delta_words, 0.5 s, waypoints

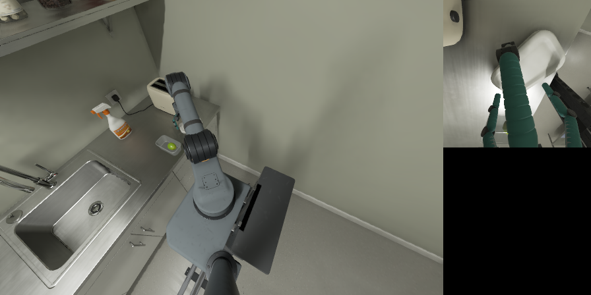R -251 826 715, 0 100 0, 89 0 45, 128. Base. Camera 847, 0 84 54, 100 0 0

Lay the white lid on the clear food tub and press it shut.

R down 15 away 1 tipaway 0 B500500500
